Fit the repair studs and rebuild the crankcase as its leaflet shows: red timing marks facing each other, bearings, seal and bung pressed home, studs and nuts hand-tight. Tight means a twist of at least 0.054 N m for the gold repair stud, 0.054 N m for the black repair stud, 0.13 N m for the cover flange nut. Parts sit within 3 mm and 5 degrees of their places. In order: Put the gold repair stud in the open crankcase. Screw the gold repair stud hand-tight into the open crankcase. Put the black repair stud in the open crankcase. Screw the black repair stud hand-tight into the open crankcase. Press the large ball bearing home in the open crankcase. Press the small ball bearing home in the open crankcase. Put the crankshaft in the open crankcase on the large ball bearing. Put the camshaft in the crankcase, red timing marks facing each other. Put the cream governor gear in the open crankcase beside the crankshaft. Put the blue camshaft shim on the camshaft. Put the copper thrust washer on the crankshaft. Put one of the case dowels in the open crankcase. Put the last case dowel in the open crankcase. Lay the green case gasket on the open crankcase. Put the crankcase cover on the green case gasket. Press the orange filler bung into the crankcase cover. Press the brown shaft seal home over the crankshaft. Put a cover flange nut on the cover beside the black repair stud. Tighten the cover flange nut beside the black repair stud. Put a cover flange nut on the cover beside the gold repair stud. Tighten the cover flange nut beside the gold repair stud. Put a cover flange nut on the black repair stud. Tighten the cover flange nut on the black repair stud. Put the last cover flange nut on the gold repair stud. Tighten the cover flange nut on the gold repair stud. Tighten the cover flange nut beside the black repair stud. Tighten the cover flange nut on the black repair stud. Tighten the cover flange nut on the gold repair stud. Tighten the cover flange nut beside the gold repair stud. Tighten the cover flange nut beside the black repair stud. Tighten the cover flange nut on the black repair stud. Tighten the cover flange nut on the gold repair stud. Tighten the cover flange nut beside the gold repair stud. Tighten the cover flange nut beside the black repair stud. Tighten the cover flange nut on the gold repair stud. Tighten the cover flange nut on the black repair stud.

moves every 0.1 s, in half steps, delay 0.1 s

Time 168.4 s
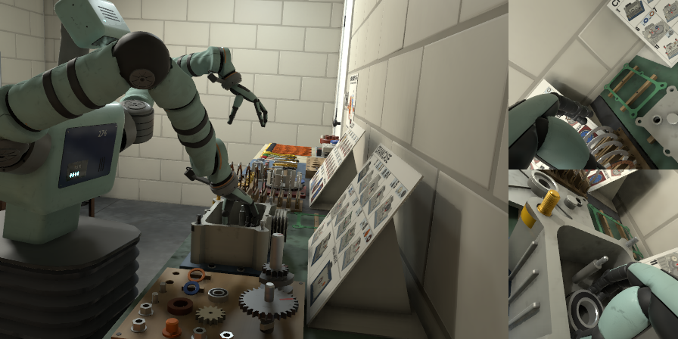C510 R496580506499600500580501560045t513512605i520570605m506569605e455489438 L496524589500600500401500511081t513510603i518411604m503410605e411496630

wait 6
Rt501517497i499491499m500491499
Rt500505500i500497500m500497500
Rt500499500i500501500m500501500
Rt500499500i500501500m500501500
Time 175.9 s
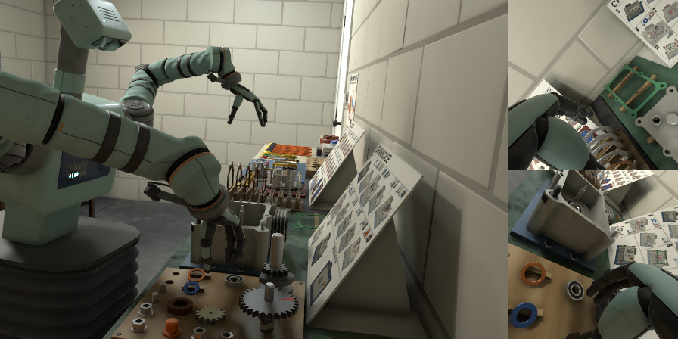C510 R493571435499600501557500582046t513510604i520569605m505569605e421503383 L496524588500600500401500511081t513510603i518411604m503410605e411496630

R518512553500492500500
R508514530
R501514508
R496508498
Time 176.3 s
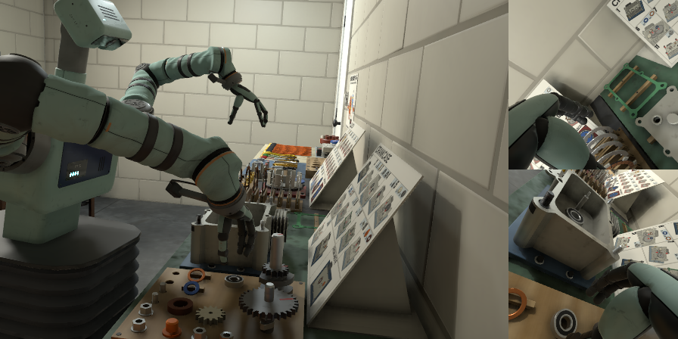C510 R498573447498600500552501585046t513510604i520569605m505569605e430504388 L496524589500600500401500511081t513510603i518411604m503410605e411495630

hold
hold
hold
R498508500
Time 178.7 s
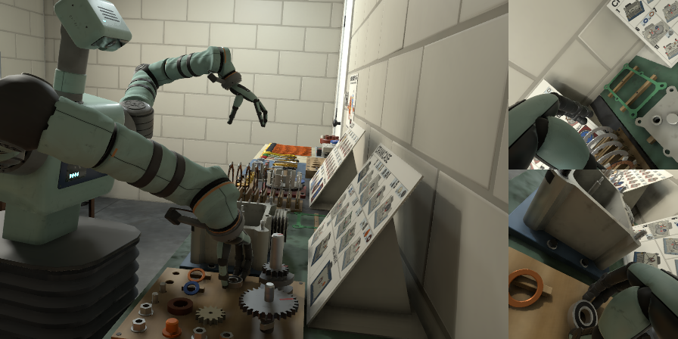C510 R498584446499600500552500586032t513515604i520558606m506560605e433509389 L496524589500600500401500511081t513510603i518411604m503410605e411496630

Rt501515497i499494499m500493498
Rt501515497i499492498m500492498
Rm500491498
Rt501515497i499491498
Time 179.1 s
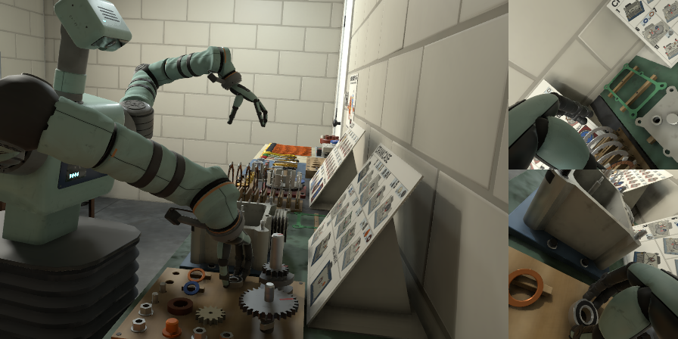C510 R498584446499600500552500586029t513518604i520559605m505560605e432509389 L496524589500600500401500511081t513510603i518411604m503410605e411496630

R496494500t501516496m500491497
R498490500t501517496
R498484500
R498476500t501518496
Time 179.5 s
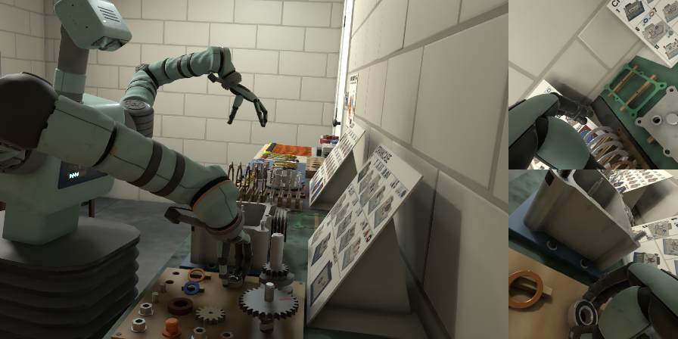C510 R497583447499600500552500586028t513518604i520558605m505559605e432509389 L496524589500600500401500511081t513510603i518411604m503410605e411496630

R498472500t501519495i499491498
R496474500m500491497
R496482500
Rt502520495
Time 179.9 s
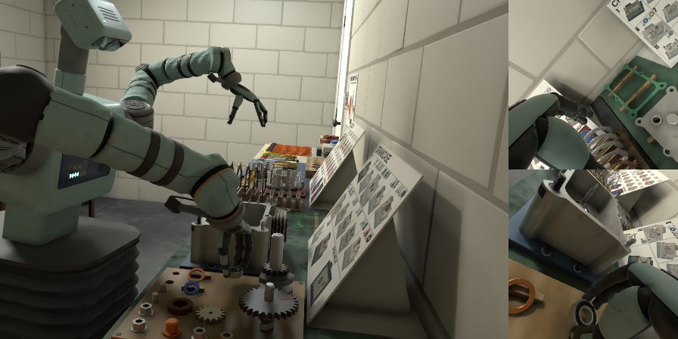C510 R497578447500600500552500586028t513518604i520558605m505559605e431506388 L496524589500600500401500511081t513510603i518411604m503410605e411496630

Rm499490496
Ri498490497
R498496500t502521494
R498486500
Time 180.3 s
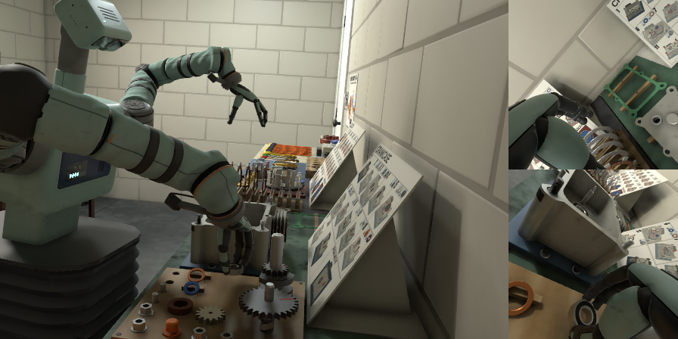C510 R497578447499600500552500586028t513518604i520558605m505559605e431506388 L496524589500600500401500511081t513510603i518411604m503410605e411496630

R500470502t502522494
R499448512
R498432528e499460514
R494440559500502500500
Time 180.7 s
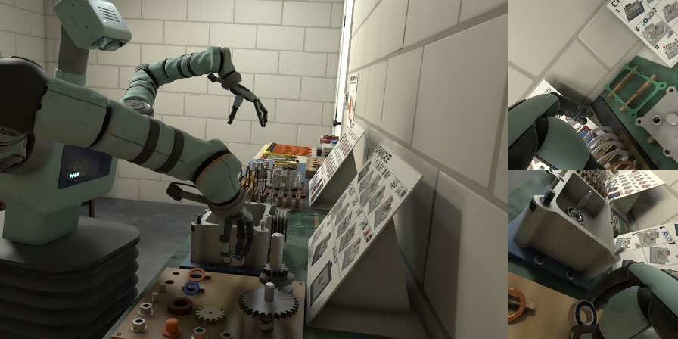C510 R498572448500600500552500586028t513518604i519558605m504558605e430503389 L496524589500600500401500511081t513510603i518411604m503410605e411496630

R490458585
R487478597
R487490601e542466561
R487498601e543462573
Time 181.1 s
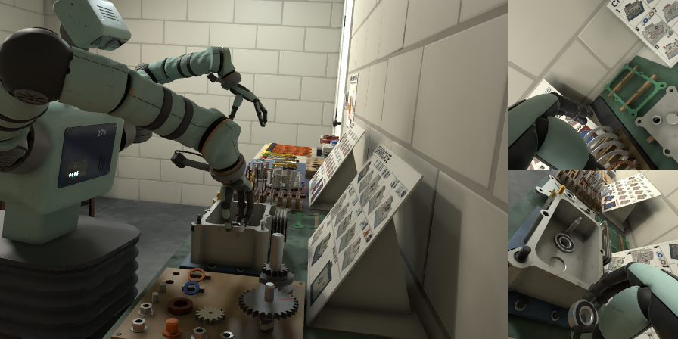C510 R496562465499600500552500585028t513518604i519558605m504558605e435494397 L496524589500600500401500511081t513510603i518411604m503410605e411496630

R487504597
R490520583
R492538561
R496548530
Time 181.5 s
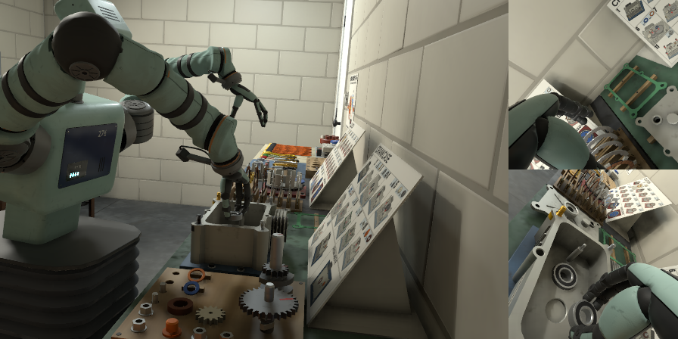C510 R494565486499600500552501585028t513518604i519558605m504558605e445487414 L496524589500600500401500511081t513510603i518411604m503410605e411496630

R498550506
R498536498
R498520496
R498508496
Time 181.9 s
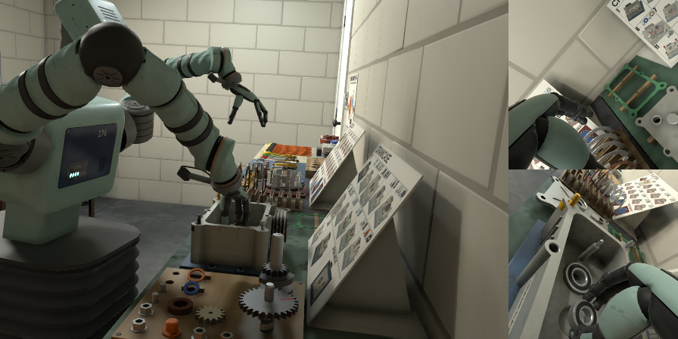C510 R495575490499600500552500585028t513518604i519558605m504558605e449489420 L496524589500600500401500511081t513510603i518411604m503410605e411496630

hold
hold
hold
hold
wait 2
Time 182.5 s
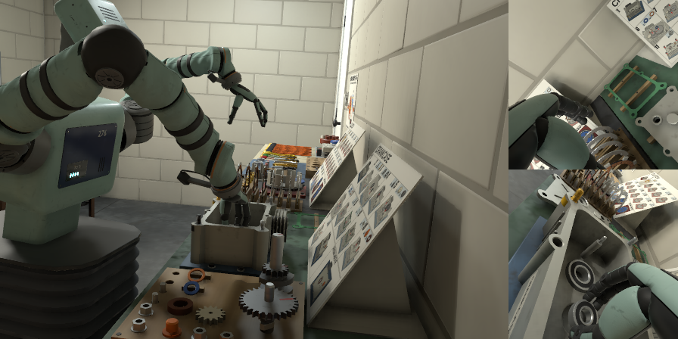C510 R495577490499600500552500585028t513518604i519558605m504558605e450489421 L496524589500600500401500511081t513510603i518411604m503410605e411496630

R496498498
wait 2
R498504502502500502500t501522493m501491497
R500510504504500504500
R502512502
R500510500502500500500
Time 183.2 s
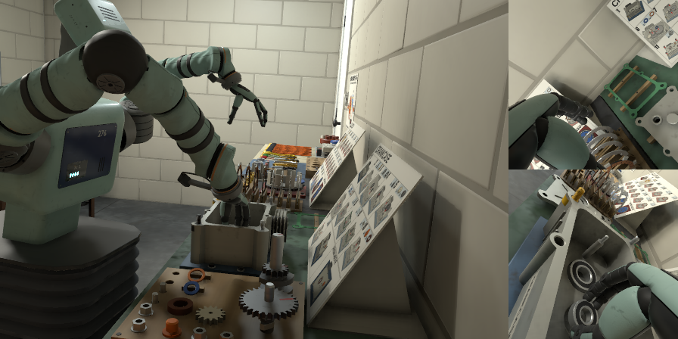C510 R495578491498600502552500585028t513518604i520558605m505559605e451492420 L496524589500600500401500511081t513510603i518411604m503410605e411496630

R496508500
R494506500e504506504
Re502502504
R496500498
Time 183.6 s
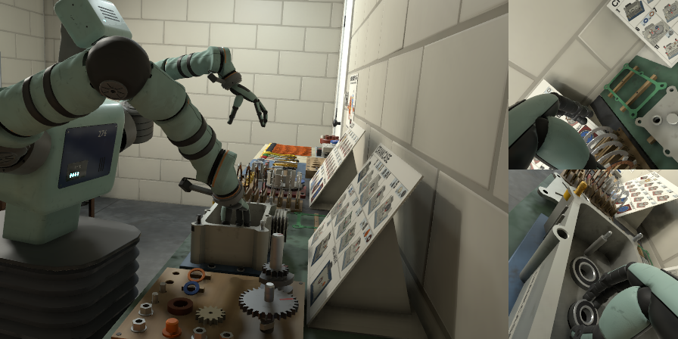C510 R495580491498600503552499585028t512519604i520558605m505559605e452493420 L496524589500600500401500511081t513510603i518411604m503410605e411496630

hold
hold
R498498498
hold
hold
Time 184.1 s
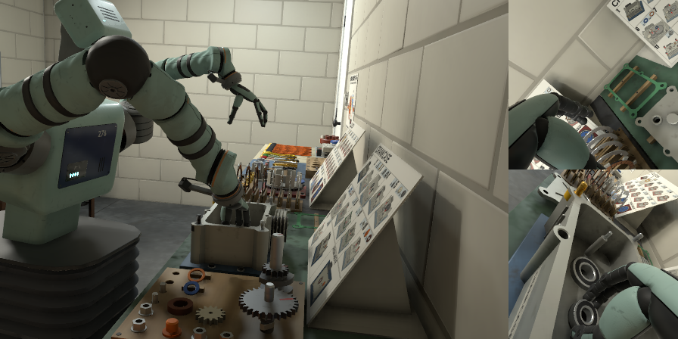C510 R495580491498600503552499585028t512519604i520558605m506559605e452493420 L496524589500600500401500511081t513510603i518411604m503410605e411496630

hold
Rt502513497i499493498m500493498
Rt500502500i500499500m500499500
Rt500499500i500501500m500501500
Rt500499500i500502500m500502500
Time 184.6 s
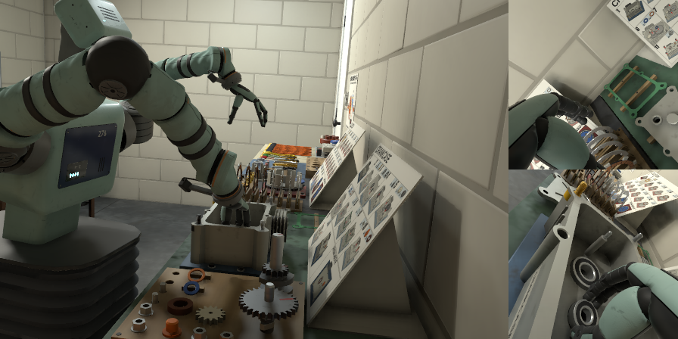C510 R495580491498600503552499585029t512518604i520558605m506559605e452493420 L496524589500600500401500511081t513510603i518411604m503410605e411496630

Rt500499500i500502500m500502500
Rt500498500i500503500m500503500
Rm500503500
Rt500497500m500503500
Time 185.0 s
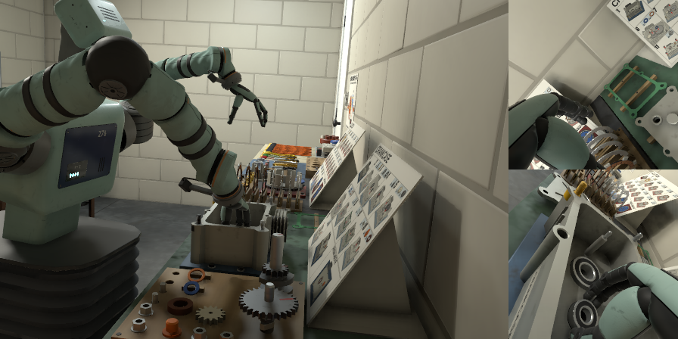C510 R495580491498600503552499585033t512516604i520561605m506562605e452493420 L496524589500600500401500511081t513510603i518411604m503410605e411496630

R496496498
R496490496498500498500m500502500
R496484494t500499500m500501500
R496480496498498498500t501501500i500501500m500499500
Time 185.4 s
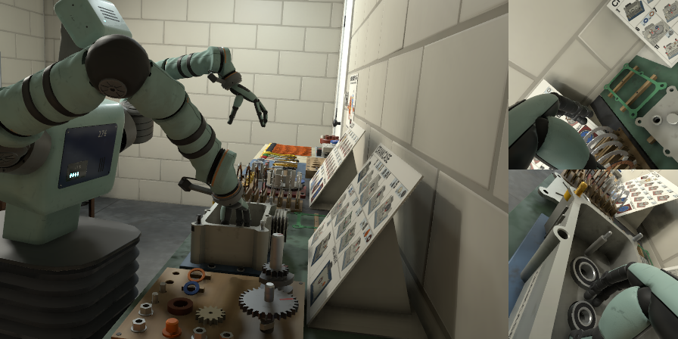C510 R495580490498600502552499585037t512514604i520563605m506564605e451492420 L496524589500600500401500511081t513510603i518411604m503410605e411496630

R496484498m500499500
R498492498498500500500
hold
hold
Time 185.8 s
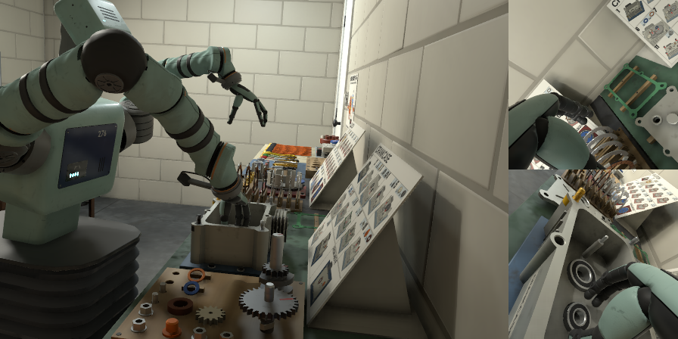C510 R495577490499600500552500586037t512514604i520564605m506564605e450491420 L496524589500600500401500511081t513510603i518411604m503410605e411496630

hold
Rt500504500i500495500m500496500
Rt500510500i500490500m500490500
Rt500512500i500489500m500488500
Ri500494500m500495500
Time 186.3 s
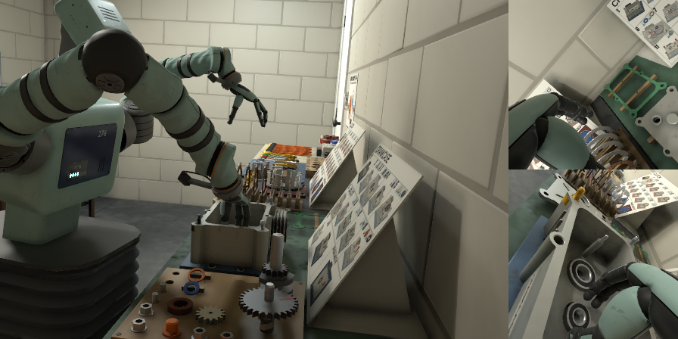C510 R495577490499600500552501586030t513517604i520560605m506560605e450491420 L496524589500600500401500511081t513510603i518411604m503410605e411496630

Rt500503500i500496500m500496500
Rt500502500m500498500
Rt501505499i499495499m500495499
Rt500499500i500499500m500499500
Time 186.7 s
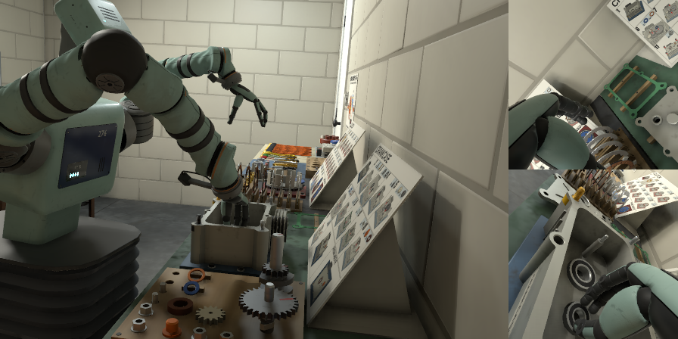C510 R495577490499600500552501586015t513526604i520552606m506553605e450491420 L496524589500600500401500511081t513510603i518411604m503410605e411496630

Rt500501500
R496504500
R496508500
R498508498
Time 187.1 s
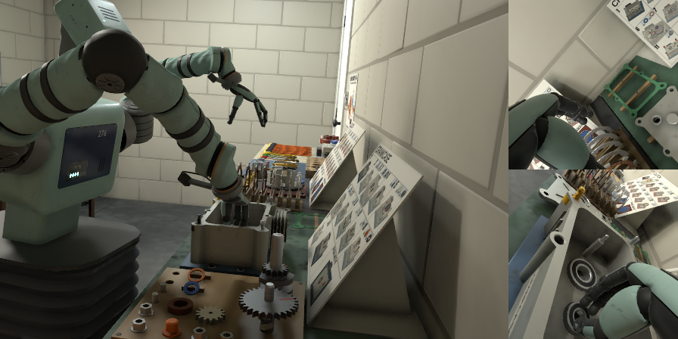C510 R495578490499600500552501586012t513527604i520551605m506552605e451491420 L496524589500600500401500511081t513510603i518411604m503410605e411496630

R498508498
R496508498
R498508498i500501500
Rt500499500
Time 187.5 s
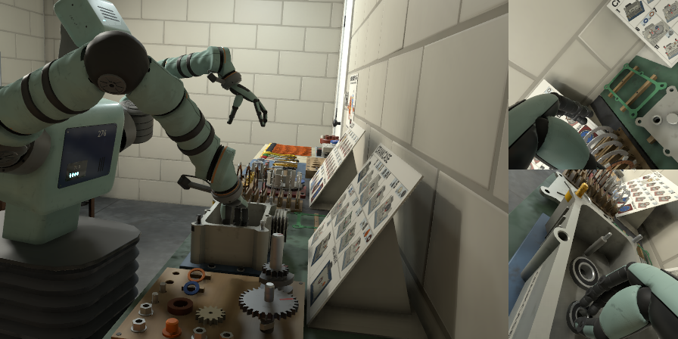C510 R495579490499600500552500586011t513527604i520551605m506551605e451491421 L496524589500600500401500511081t513510603i518411604m503410605e411496630

R498508496
hold
hold
R498494496t500494501i500507500m500506500
R496476496t500486501i500515500m499514500
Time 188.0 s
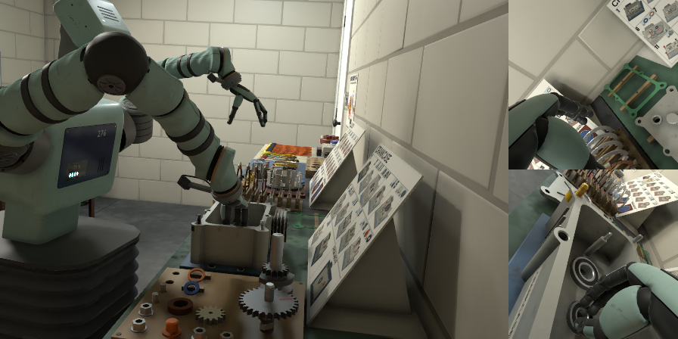C510 R495579490499600500552500586011t513527604i520551605m505551605e451492420 L496524589500600500401500511081t513510603i518411604m503410605e411496630

R498444498t500485501i500516500m500516500
R498414498t500490500i500510500m500510500
R498398494i500503500m500503500e470472474
R503394486500498500500t500499499e470476474
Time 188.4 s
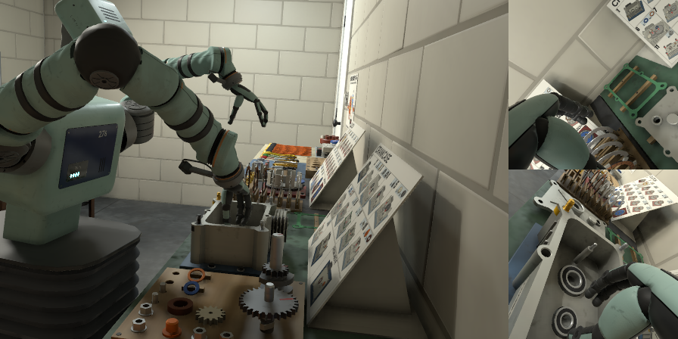C510 R495568490499600500552501586040t513514605i520566605m505566605e447489416 L496524589500600500401500511081t513510603i518411604m503410605e411496630

R515412459500494500500i500499500m500499500
R529436428500488500500
R538464407500486500500
R539488399500486500500
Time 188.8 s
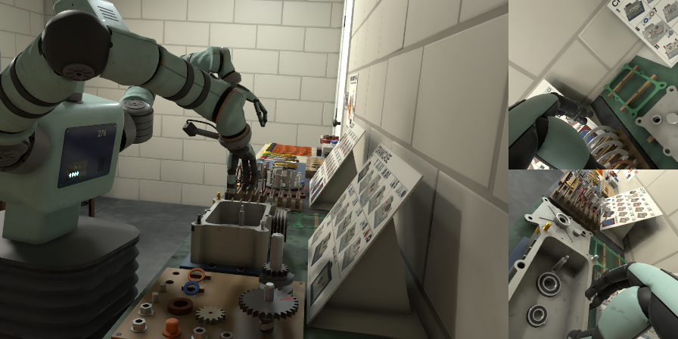C510 R498549481499600500547501588041t513513604i520566605m505566605e441488407 L496524589500600500401500511081t513510603i518411604m503410605e411496630

R541498399500484500500
R541500399500484500500e504562470 Le506500500
R539498403500486500500e508568477
R538498409498488500500e517566491
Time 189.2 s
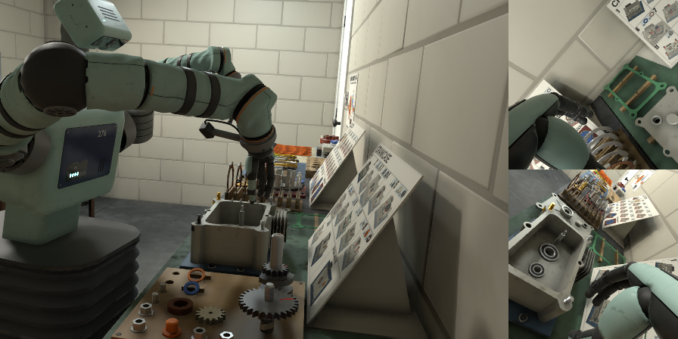C510 R508548459499600500536500593041t513513604i520566605m505566605e440500398 L496524589500600500401500511081t513510603i518411604m503410605e411496630

R531504424498490500500e514558497
R520512443498492500500e514544503
R510518469e510532503
R501518492
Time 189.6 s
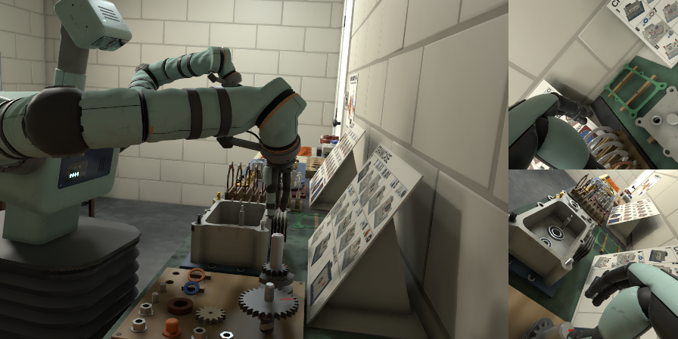C510 R515549441499600500528500596041t513513604i520566605m505566605e442512396 L496524589500600500401500511081t513510603i518411604m503410605e411496630

R498508500
hold
R498498500
hold
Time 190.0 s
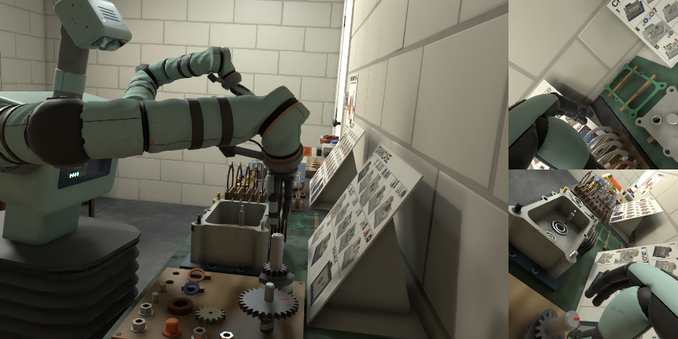C510 R515552440499600499528501596041t513513604i520566605m505566605e442515396 L496524589500600500401500511081t513510603i518411604m503410605e411496630

R498500500
R498508500
R498520500
R496532500502500500500
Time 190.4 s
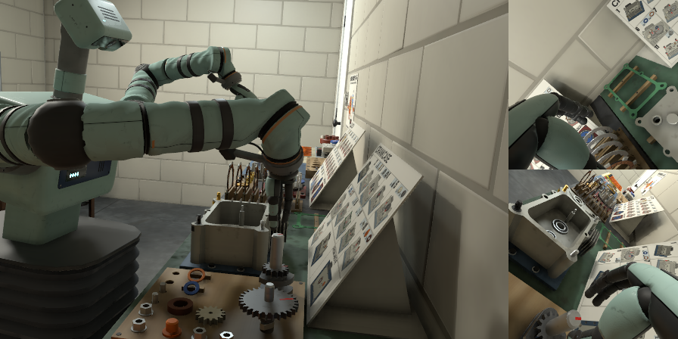C510 R516554440499600499528501596041t513513604i520566605m505566605e443515396 L496524589500600500401500511081t513510603i518411604m503410605e411496630

R496538500
R498530498
R498518498
R498506500
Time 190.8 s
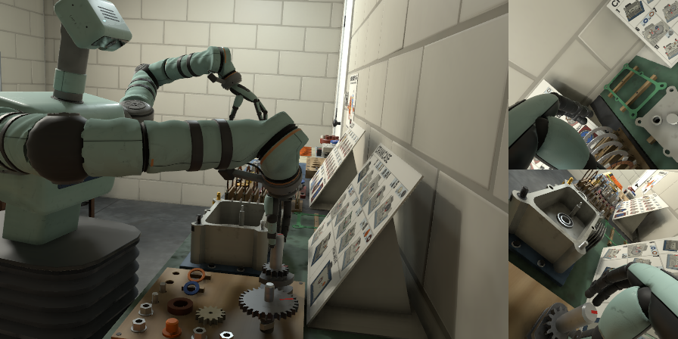C510 R516561440499600500528500596041t513513604i520566605m505566605e442520395 L496524589500600500401500511081t513510603i518411604m503410605e411496630

hold
hold
Rt500503500i500497500m500497500
Rt500505500i500495500m500495500
hold
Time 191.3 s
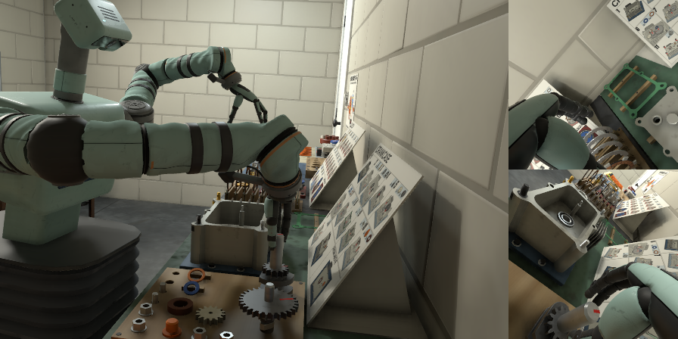C510 R516562441499600500528500596038t513514604i520565605m505564605e443520395 L496524589500600500401500511081t513510603i518411604m503410605e411496630

Rt500504500i500495500m500495500
Rt500504500i500495500m500495500
Ri500495500m500495500
Rt500503500i500495500m500495500
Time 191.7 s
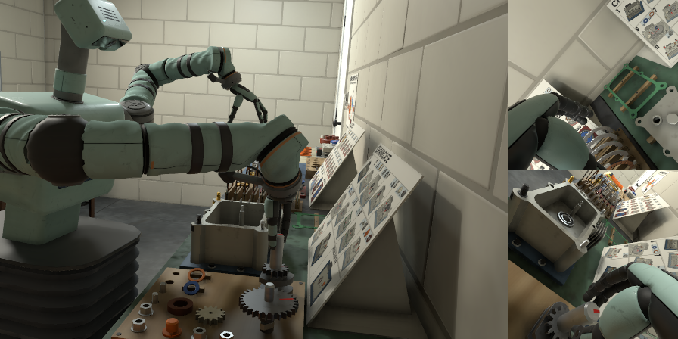C510 R516562441499600500528500596027t513519604i520558605m505558605e443520395 L496524589500600500401500511081t513510603i518411604m503410605e411496630

Rt500503500i500495500m500495500
Rt500504500i500495500m501500500
Ri500495500m500501500
Rt500504500i500499500
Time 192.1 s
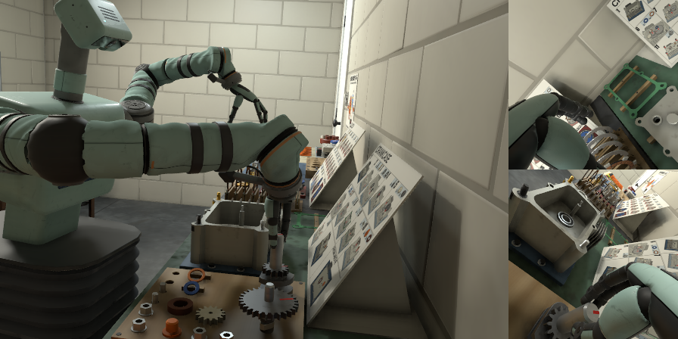C510 R516562441499600500528500596020t513522604i520553606m506556606e443520395 L496524589500600500401500511081t513510603i518411604m503410605e411496630

Rt500504500
Rt500504500
Rt499500500i499498499m500499499
Rt500507498i499493498m500495498
Rt501515495i498489497m500491497
Rt502523491i498486496m499488496
hold
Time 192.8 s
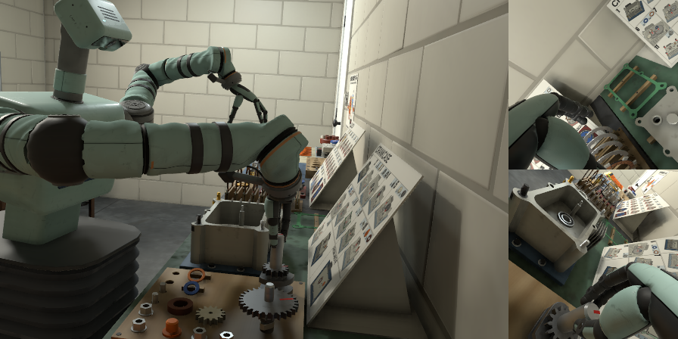C510 R516562441499600500528500596015t513526604i520552605m505555605e443520395 L496524589500600500401500511081t513510603i518411604m503410605e411496630

Rt502517494i498490497m500492497
R496494498
R496490498i498490496
R498482498
R498472498t502520492i498488495m499491496
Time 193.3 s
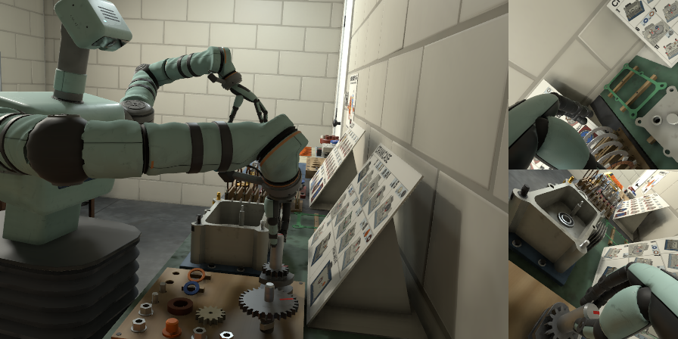C510 R515562441499600500528500596014t513526604i520551606m506555605e442520395 L496524589500600500401500511081t513510603i518411604m503410605e411496630

R496464500500500498500t502523491m499490496
R494464502t503525489i498487495m499488495
R494470502
hold
